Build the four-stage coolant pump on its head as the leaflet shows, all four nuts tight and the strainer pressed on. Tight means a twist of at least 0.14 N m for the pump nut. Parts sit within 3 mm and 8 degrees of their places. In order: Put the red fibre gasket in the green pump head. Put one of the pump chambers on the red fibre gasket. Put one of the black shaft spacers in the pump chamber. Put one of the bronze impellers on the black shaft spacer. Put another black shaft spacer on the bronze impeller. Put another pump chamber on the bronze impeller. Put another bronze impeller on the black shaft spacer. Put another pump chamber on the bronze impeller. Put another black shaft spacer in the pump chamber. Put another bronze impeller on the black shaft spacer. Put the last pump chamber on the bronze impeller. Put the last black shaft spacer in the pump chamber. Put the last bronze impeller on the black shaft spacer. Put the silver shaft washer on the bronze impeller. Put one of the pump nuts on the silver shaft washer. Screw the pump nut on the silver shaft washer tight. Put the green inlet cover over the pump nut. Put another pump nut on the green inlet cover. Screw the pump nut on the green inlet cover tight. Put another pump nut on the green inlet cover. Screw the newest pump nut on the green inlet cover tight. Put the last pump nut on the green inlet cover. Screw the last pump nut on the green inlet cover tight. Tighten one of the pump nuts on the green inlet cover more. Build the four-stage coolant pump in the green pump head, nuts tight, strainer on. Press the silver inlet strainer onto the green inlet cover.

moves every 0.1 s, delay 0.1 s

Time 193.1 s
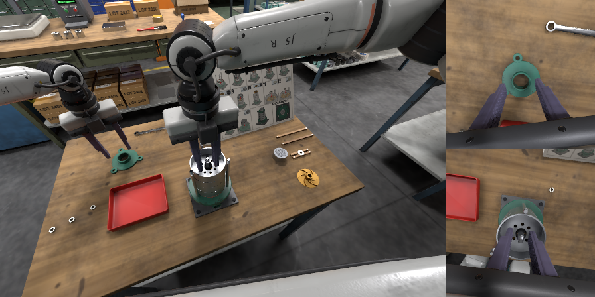C550 R491589311501600500594499534031e565512307 L410616342500600500581500559056e385531273 E493550

R505468501
R516476502500501500500
R529488503500502500504
R537497504500502500500
R540502505500503500500
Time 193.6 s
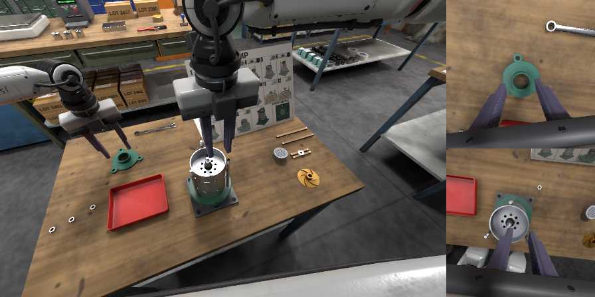C550 R502578313500600501595499532031e576507304 L410616342500600500581500559056e385531273 E493550

R541503505499503500500e538503490
R541503506499503500500
R541503506500503499500
R541504506500503499500
R542503505
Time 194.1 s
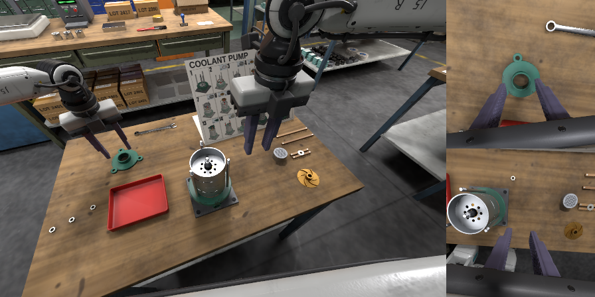C550 R522580316500600501596500527035e594510298 L410616342500600500581500559056e385531273 E493550

R543503504500503499504e534507480
R542504505500503499500
R541504507500503500500
R538511507
R535519506500501499497
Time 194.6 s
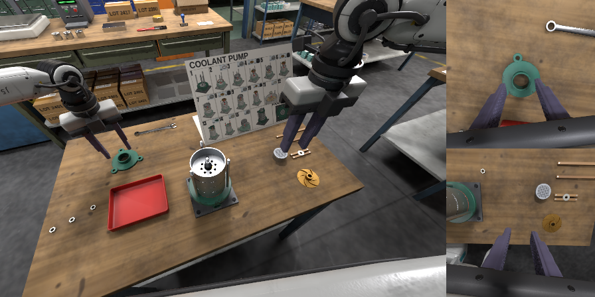C550 R548584319499600500598501522039e615517285 L410616342500600500581500559056e385531273 E493550

R532525505
R530528505e516513484
R529529505500500500507
R528529504
R527530503
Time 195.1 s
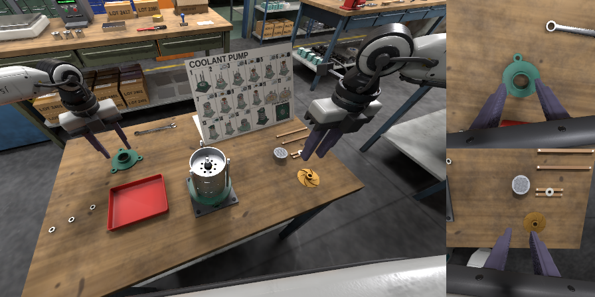C550 R563597321500600500598500522035e623524278 L410616342500600500581500559056e385531273 E493550

R524531503
R517534503
R509536502
R503535500
R500531500e497504506
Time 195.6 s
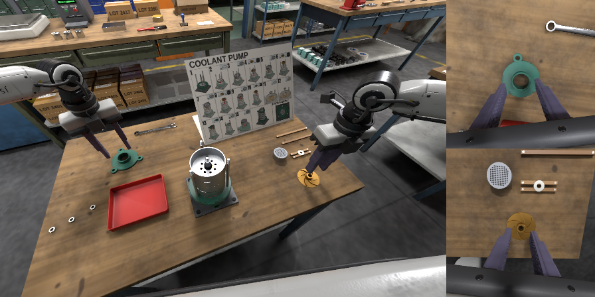C550 R572616322500600500598500522036e627531273 L410616342500600500581500559056e385531273 E493550

R500524501
R500517500
R500509500
hold
hold
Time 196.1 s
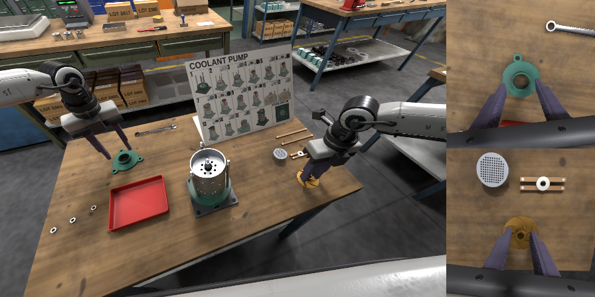C550 R572627323500600500598500522036e626535276 L410617342500600500581500559056e385531274 E493550

hold
R500500500500500500493
hold
R499500500
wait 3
R500500500500500500491
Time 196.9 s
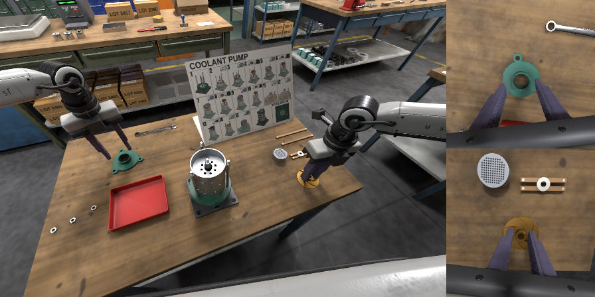C550 R572627323500600500598500522029e625535276 L410617342500600500581500559056e385531273 E493550

hold
hold
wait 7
R500492500
R500482500
R500470500
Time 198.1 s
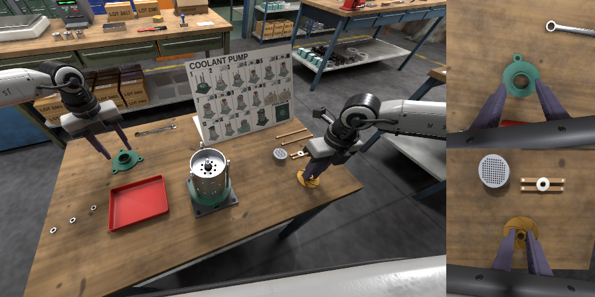C550 R572623323500600500598500521022e626534275 L410617342500600500581500559056e385531273 E493550

R498463500
R494463500
R488466499
R480469497500499500500
R475472496500498500500e490486513
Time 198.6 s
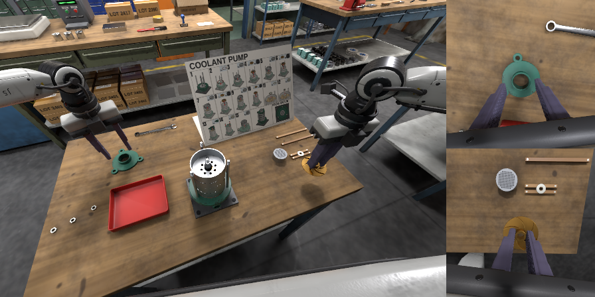C550 R567604322500600501598500522022e625529275 L410617342500600500581500559056e385531273 E493550

R473473496
R473472496500498500500
R473472495500498500500
R472471495
R472470495500498500500
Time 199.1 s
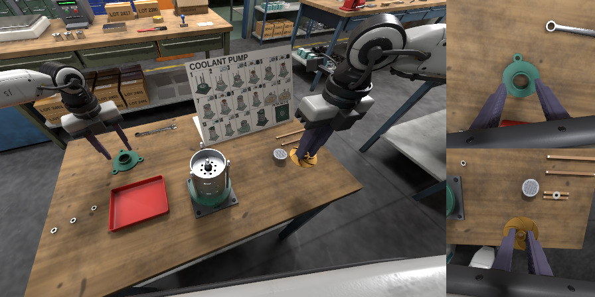C550 R553590320500600501597499525022e620523282 L410618342500600500581500559056e385531274 E493550

R472470495e480480513
R472473495499498500500
R470477495
R467486495500499500500
R464494495500498500500
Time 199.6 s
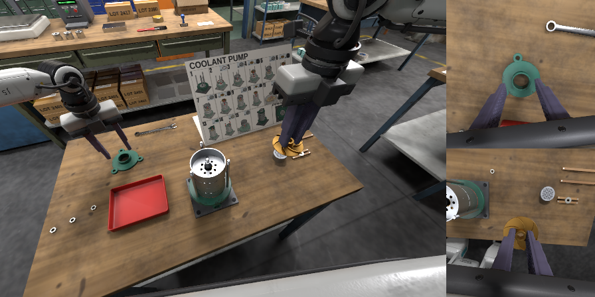C550 R537575317501600500596499528022e608513290 L410617342500600500581500559056e385531273 E493550

R461499496500498501500e470490517
R460501496
R460501496500499501500
R460501496500498500500
R460500496500498500500
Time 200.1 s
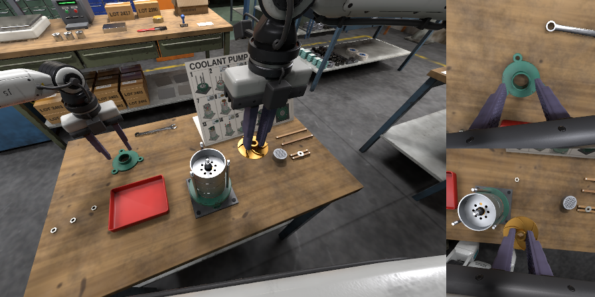C550 R515576315501600500595499531022e591508299 L410617342500600500581500559056e385531274 E493550

R460499495500498501500e464494508
R460499494
R463501495501499501500
R471507496
R481512498500499500500
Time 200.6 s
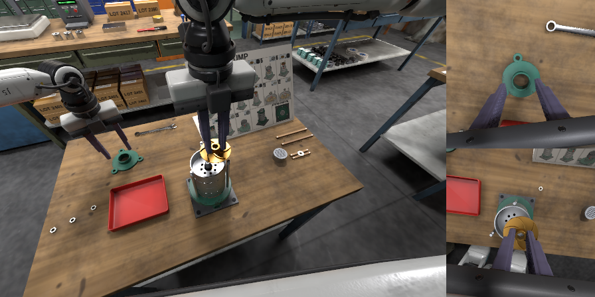C550 R494576312501600501594499533022e570506304 L410617342500600500581500559056e385531273 E493550

R491515499500499500500
R497514500
R500508500
R500503500
hold
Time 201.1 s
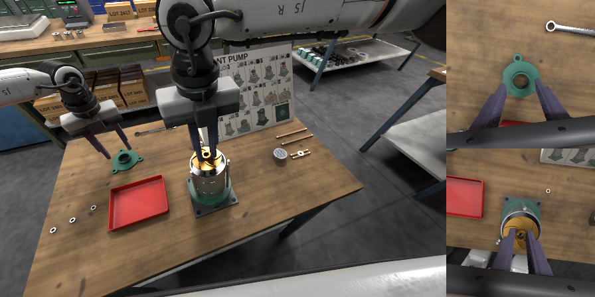C550 R490582312501600501594499534022e565509306 L410617342500600500581500559056e385531273 E493550

hold
R501500500
R501501499
R501503499
R500504499
R500504500
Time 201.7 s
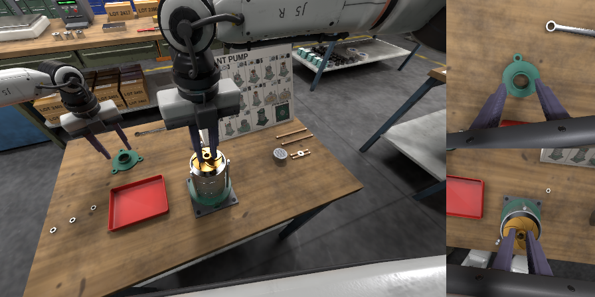C550 R491583311501600501594499534022e565510306 L410617342500600500581500559056e385531273 E493550

R500504500
hold
hold
hold
R500501500
R500502500
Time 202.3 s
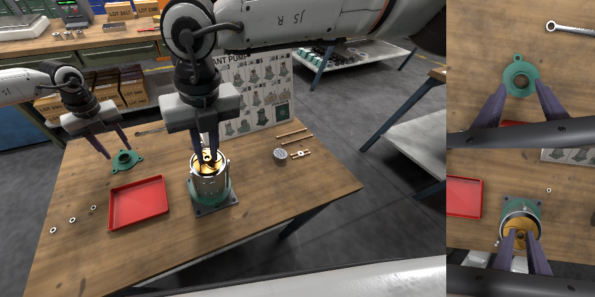C550 R491585311501600501594499534022e565510307 L410617342500600500581500559056e385531273 E493550

R500502501
R500502501
R500503500
R500503500
R500502500
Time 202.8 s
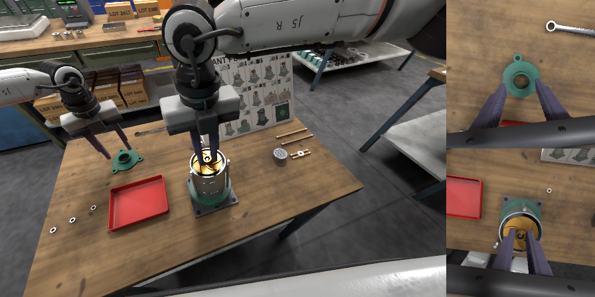C550 R491586312501600501594499534022e565511307 L410617342500600500581500559056e385531273 E493550

R500502500
hold
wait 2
R500501500
R500503500
R500504500
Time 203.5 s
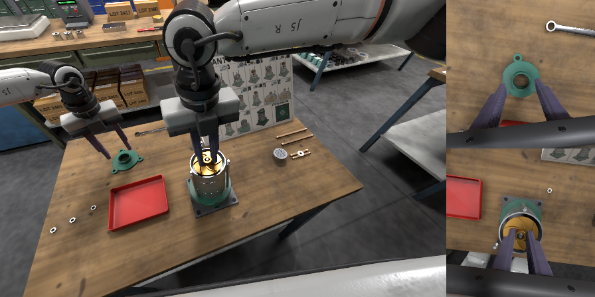C550 R491587312501600501594499534022e565512307 L410617342500600500581500559056e385531273 E493550

R500503500e500498500
R500502500
R500502500
R500503500
R500502500
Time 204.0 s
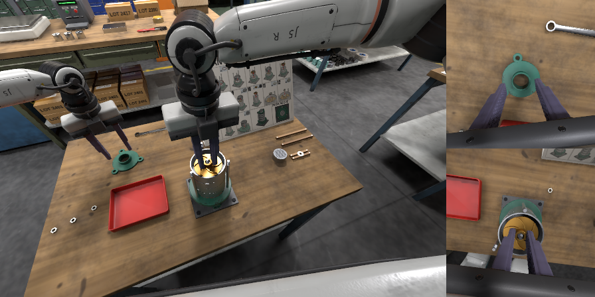C550 R491589312501600501594499534022e565512307 L410618342500600500581500559056e385531274 E493550

R500501500
hold
hold
R500501500500500500511
hold
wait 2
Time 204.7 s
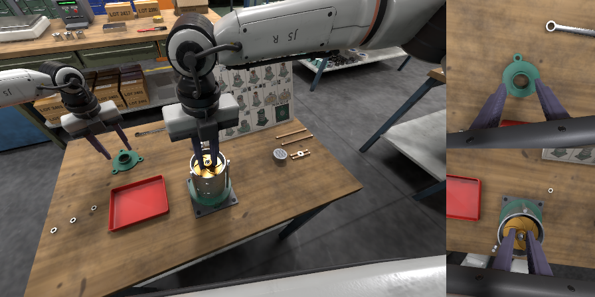C550 R491590312501600501594499534031e565512307 L410618342500600500581500559056e385531274 E493550

hold
hold
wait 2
R500495500
R500486500
R502479502500501500500
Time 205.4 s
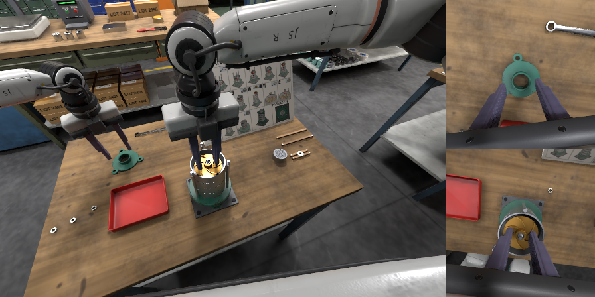C550 R491589311501600501594499534033e565512307 L410618342500600500581500559056e385531273 E493550

R506477503500503500500
R513482505500507500500
R521492509500513500500
R527501512500516500500
R529505513500517500500e525499495
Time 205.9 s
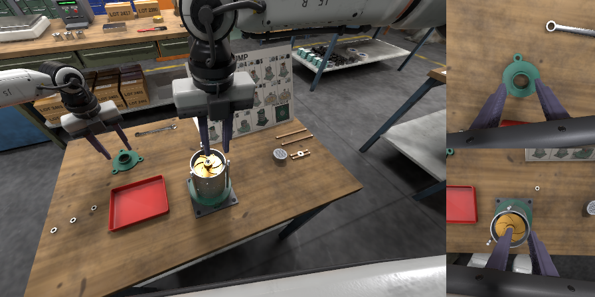C550 R498580315500600501598499520033e571508305 L410618342500600500581500559056e385531274 E493550

R529505513500517500500
R528505513500517500500
R528505513499517500504
R528504513499517500500
R529504513500517499500
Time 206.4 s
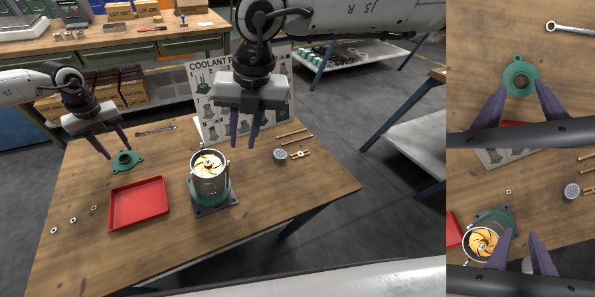C550 R515583323500600500599500484033e588510301 L410618342500600500581500559056e385531273 E493550

R529504513500517499500
R529504514500517500500e519501491
R529504514500517500500
R529503514500516500500
R529503514500516499500
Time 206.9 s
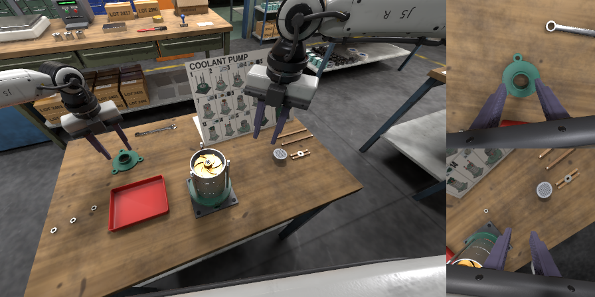C550 R531585330500600500588500453037e599512297 L410618342500600500581500559056e385531273 E493550

R529504513500517499503
R529504512500517500500
R529504513500517500500
R529504513500517499500
R528507513500516499503e511502492
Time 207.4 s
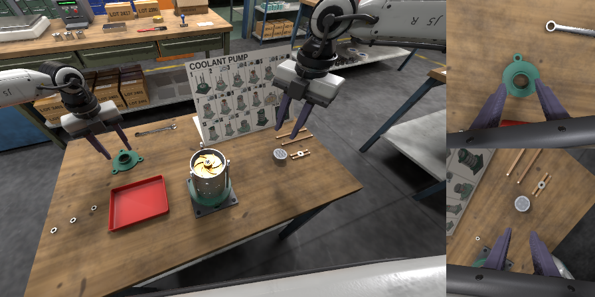C550 R546587337500600499571499429040e606514293 L410617342500600500581500559056e385531273 E493550

R528512513501514500496
R528518512501513500500
R527523511500512500500
R526526511500511500500
R526526513500511499500
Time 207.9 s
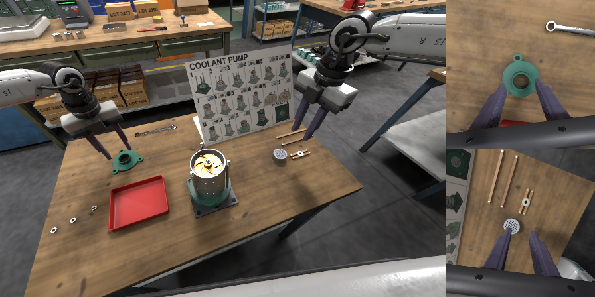C550 R561597343500600499550499413036e612519289 L410618342500600500581500559056e385531273 E493550

R525527512500511499500
R522529511501510500500
R516531507501506500500
R507531503500502500500e498509503
R501526501
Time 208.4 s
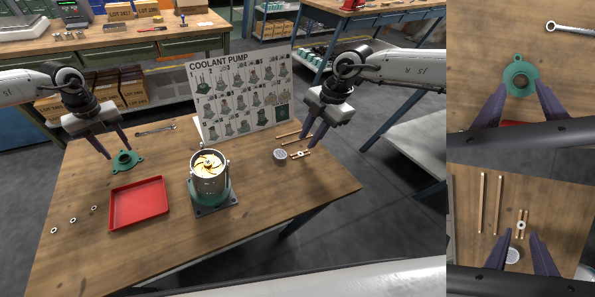C550 R573614348500600499535499406036e613526289 L410617342500600500581500559056e385531274 E493550

R499519501
R500512500
R500505500
hold
hold
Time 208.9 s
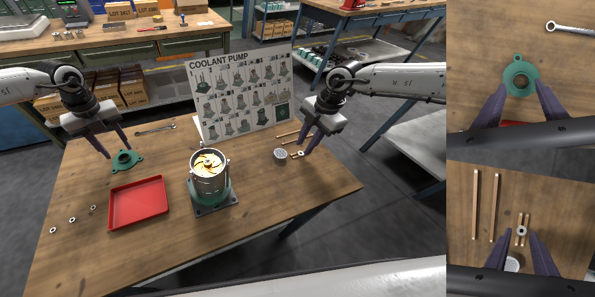C550 R573620349500600499535499406036e613528290 L410617342500600500581500559056e385531273 E493550

R500503500
R501507500
R501510499
R501512499
R501513500501501499500
R500512500
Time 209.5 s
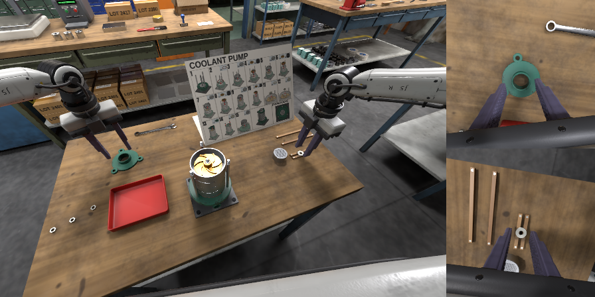C550 R573624348500600499535499406036e613530291 L410617342500600500581500559056e385531273 E493550

R500508500500500500500
R500505500
R500503500
hold
hold
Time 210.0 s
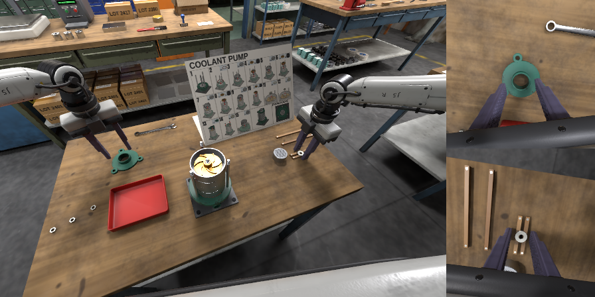C550 R573628348501600500534499406036e612531291 L410617342500600500581500559056e385531273 E493550

hold
R500500500500500500495
hold
hold
hold
R500500500500500500492
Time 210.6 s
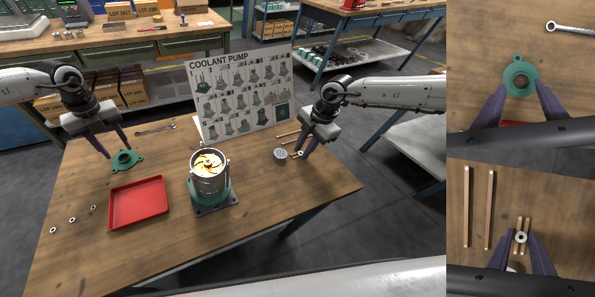C550 R573628348501600500534499406031e612531291 L410617342500600500581500559056e385531273 E493550

hold
R500500500500500500497
hold
hold
R500500500500500500496
R500500500500500500508
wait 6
R501492499
R501484499
R500474500
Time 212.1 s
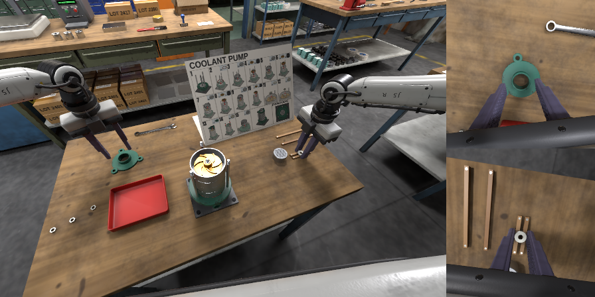C550 R573626348501600500534499406024e613530290 L410617342500600500581500559056e385531273 E493550

R498468500500499500500
R493468498500496500500e501485497
R487471494500492500500
R480475491499489500500
R476478490499487500500
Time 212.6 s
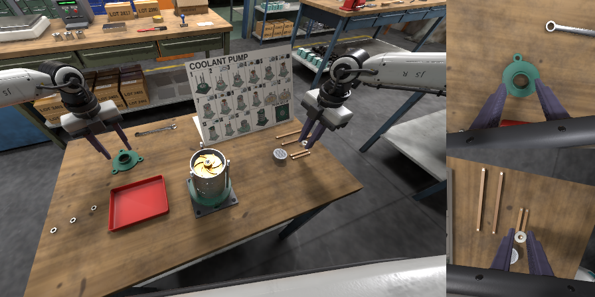C550 R570612347501600500540500409024e614525289 L410617342500600500581500559056e385531274 E493550

R474478489500486500500
R474478489500486500500
R474478489499485500500
R474479488499486500500
R474479488500486500500e489487505
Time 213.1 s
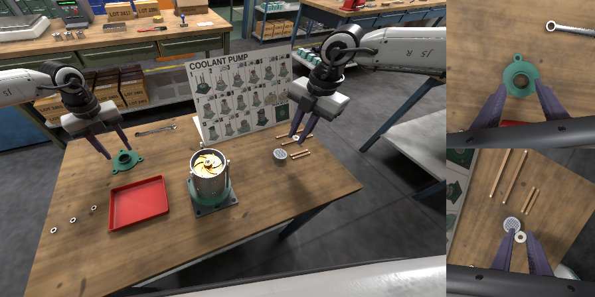C550 R556599341501600500563499423024e610520291 L410617342500600500581500559056e385531274 E493550

R475478488500486500500
R474478488499486500500
R474479489499485500500
R473479489500485500500
R472478489500486501500
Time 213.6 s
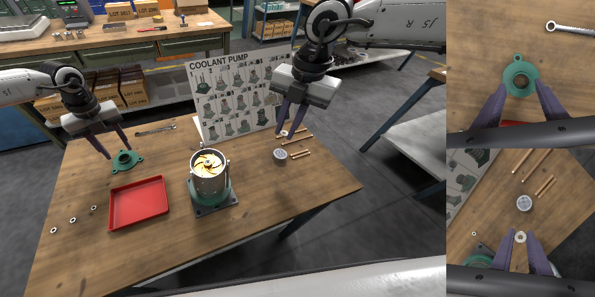C550 R540586334501600500584499445024e602512294 L410617342500600500581500559056e385531273 E493550

R472481489500486501500
R472485488499486500500e481488506
R471491487500486500500
R469496486500486500500
R468499485500486500500
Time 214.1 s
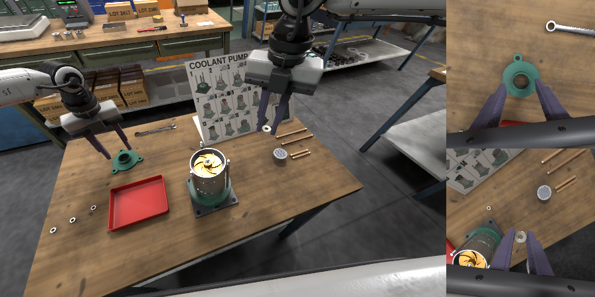C550 R526577328501600500595499467024e594507297 L410617342500600500581500559056e385531273 E493550

R468499484500486500500
R467499484499486501500
R467499485499486501500
R467499486500486500500e473495506
R468500485500486500500
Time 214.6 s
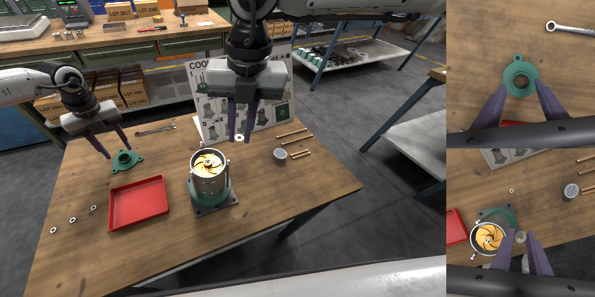C550 R506577319501600500600499497024e577505303 L410617342500600500581500559056e385531273 E493550

R468501485500485501500
R470503487500486501500
R478509491500491500500
R487514495500495500500
R495516498
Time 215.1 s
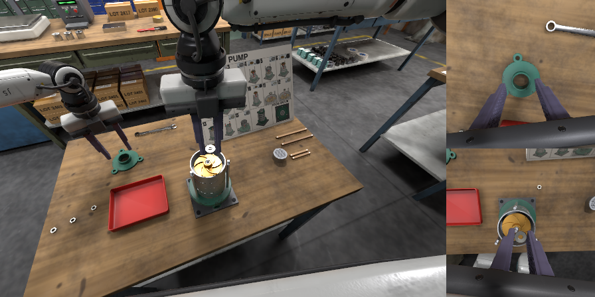C550 R492579312502600500598498519024e566506305 L410617342500600500581500559056e385531274 E493550

R500514499500499501500
R500508499
hold
hold
hold
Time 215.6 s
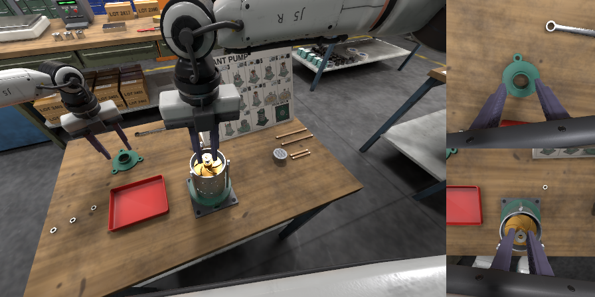C550 R491584312501600500598499521024e565509306 L410617342500600500581500559056e385531273 E493550

R501501500
R501503500
R500504500
R499504500
hold
hold
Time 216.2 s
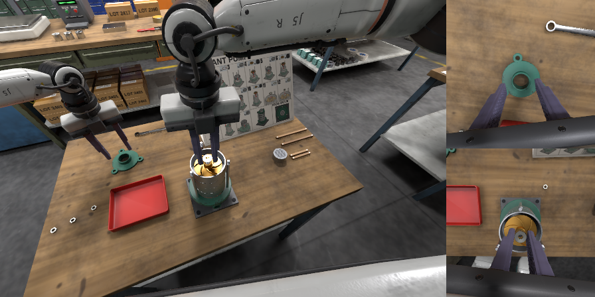C550 R491586312501600500598499521024e565510307 L410617342500600500581500559056e385531273 E493550

hold
R500500501
R500501501
R500502501
R500502500
R500502500
R500502500
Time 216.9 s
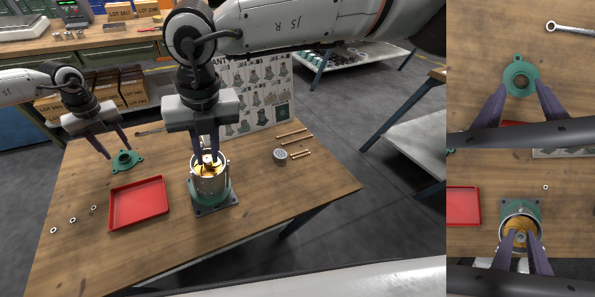C550 R491587312501600500598499521024e565510307 L410617342500600500581500559056e385531273 E493550

R500502500
R500502500
hold
hold
hold
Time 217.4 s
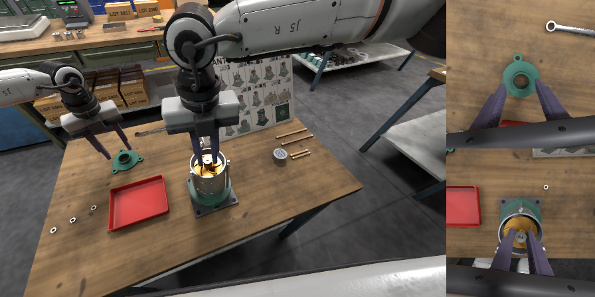C550 R491588312501600500598499521024e565511307 L410617342500600500581500559056e385531273 E493550

R500501500
R500503500
R500504500
R500503499e499497499
R500503499
R500502500
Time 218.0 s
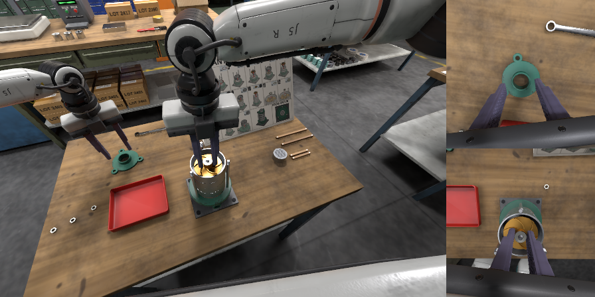C550 R491589312501600500598499521024e565511307 L410617342500600500581500559056e385531273 E493550

hold
hold
R500501500500500500515
R500501500500500500509
hold
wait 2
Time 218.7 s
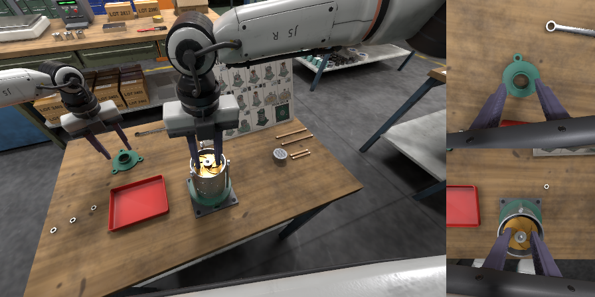C550 R491590312501600500598499521039e564511307 L410617342500600500581500559056e385531273 E493550

hold
R500498500500502500500
R500492500500508500500
R500485500500517500500
R500478501500527500500
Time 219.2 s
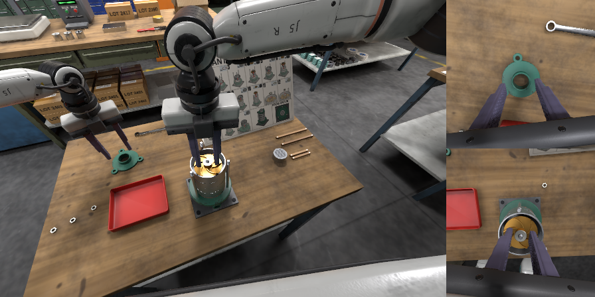C550 R491586312501600500600499508033e565508306 L410617342500600500581500559056e385531273 E493550

R500476502500534500503
R502482506500538500500
R503492512500538500497e500488494
R505498515500538500500
R505499516500538500500
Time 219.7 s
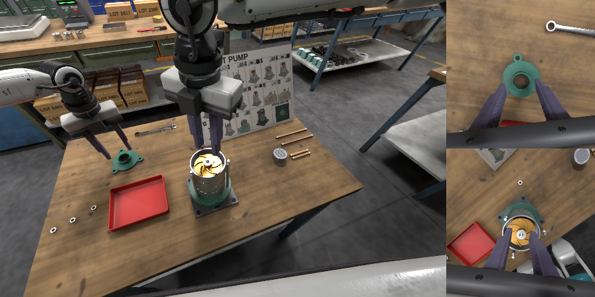C550 R491579315501600500585499448036e565502303 L410617342500600500581500559056e385531273 E493550

R506500517500538500500
R505501517500538500500
R505501516501538500500e499493497
R505500515501538500500
R505500515500538500500
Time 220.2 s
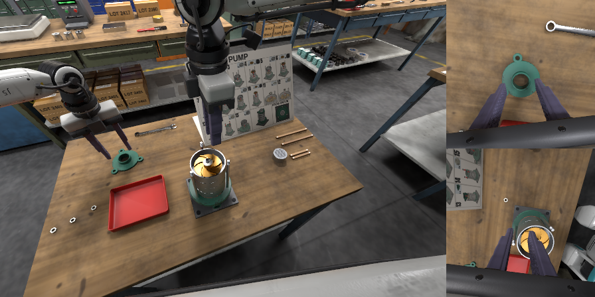C550 R494579324501600500528499404030e565500302 L410617342500600500581500559056e385531273 E493550

R505500516500538500503
R505500516500538500500
R505499515501538500500e497493496
R506500515501538500496
R506499516500538500495
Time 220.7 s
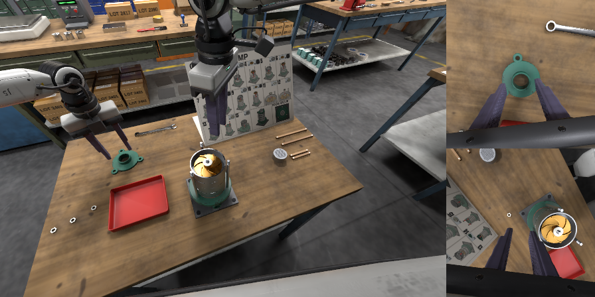C550 R497579333500600500456500410033e564497301 L410617342500600500581500559056e385531273 E493550

R506500517500538500500
R506502516501537500505
R505505514501536500500e495496498
R504510512500535500500
R503521508500532500500
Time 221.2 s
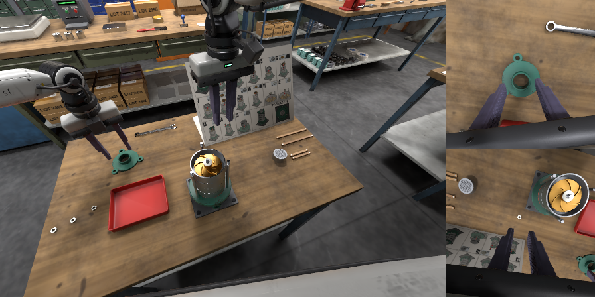C550 R500581342500600499405499468028e560497300 L410617342500600500581500559056e385531274 E493550

R501533503501526500500
R500538500501516500500e500518509
R500539500
R500540501500501500500
R498539501e499526511
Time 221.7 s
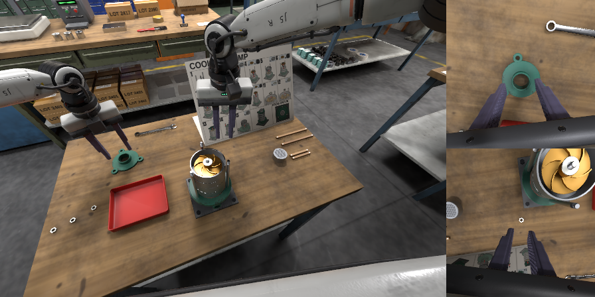C550 R501601343500600500400500493028e559505305 L410617342500600500581500559056e385531273 E493550

R499539500
R500538500
R500535500e498522506
R500531500e502525506
R500524500
